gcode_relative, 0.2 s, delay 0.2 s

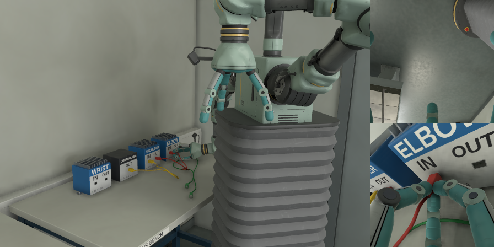R 240 -676 48, 93 -33 -17, -29 -35 -89, 5, tips 0 -9 146, 8 5 147, -10 8 148. L 295 415 484, 0 0 -100, 0 -100 0, 142, tips 0 82 147, 71 -41 147, -71 -41 147. Base. Camera 537 1131 627, -19 -96 -22, -98 19 1

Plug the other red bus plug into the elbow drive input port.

T1 G91 G1 X0.0 Y0.0 Z0.0 A0.0 B0.0 C0.0 S0.0
T1 M100 (thumb) 0.0 -1.4 0.8
T1 M100 (middle) 1.1 -1.9 -1.1
T2 G91 G1 X-0.1 Y-0.3 Z0.1
